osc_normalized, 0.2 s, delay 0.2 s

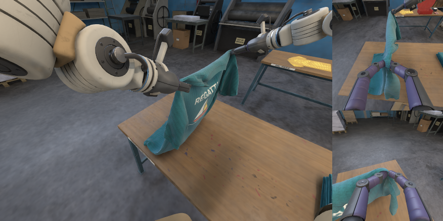R 584 -452 479, 85 16 -51, 19 -98 0, 0, tips 0 -8 147, 0 7 149. L 385 -138 477, 53 -67 -51, -78 -62 0, 0, tips 0 5 147, 0 -9 148. Base. Head -14 42. Camera 97 -25 657, 72 -18 -67, -24 -97 0

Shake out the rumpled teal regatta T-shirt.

[-0.013, -0.009, 0.003, 0.000, 0.000, 0.000, 1.00, 0.000, 0.000, 0.000, 0.000, 0.000, 0.000, -0.013, -0.009, 0.003, 0.000, 0.000, 0.000, 1.00, 0.000, 0.000, 0.000, 0.000, 0.000, 0.000, 0.002, 0.001, 0.000, 0.000, 0.000]
